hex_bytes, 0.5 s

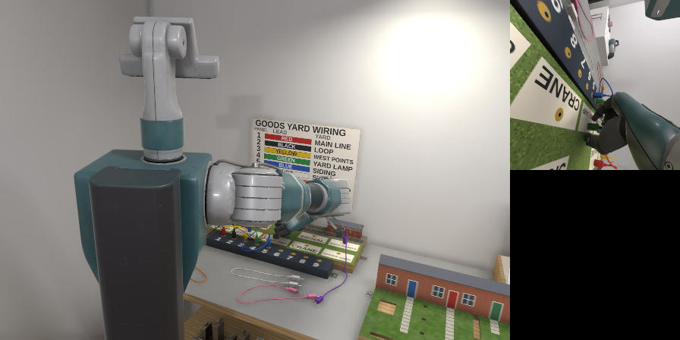R 103 627 1240, -53 70 47, -74 -11 -67, 14, tips 16 26 124, 15 67 125, 7 43 74, -10 40 65, -21 39 60. Camera 675, 1 30 95, 100 -2 0

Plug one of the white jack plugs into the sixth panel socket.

7B68D04C67B39AB78DDBA7EA80D7FE800800800800800800800800800800800800
